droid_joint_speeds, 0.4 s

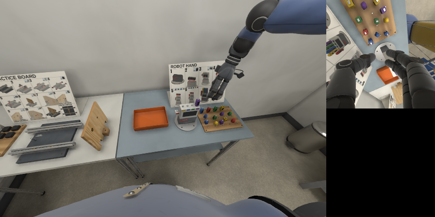R joints 122 50 -116 118 -71 33 -9, 626 -228 197, -19 23 -95, -95 18 23, 25, tips 0 -25 177, 15 23 178, -15 23 178. Torso joints 580. Base. Camera 134 1 613, 65 7 -75, 9 -100 -1

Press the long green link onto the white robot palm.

[-0.13, 0.13, -0.18, -0.23, 0.03, -0.13, -0.44, 0.83, 0.000, 0.000, 0.000, 0.000, 0.000, 0.000, 0.000, 0.000, 0.000, 0.000, 0.000, 0.000, 0.000]
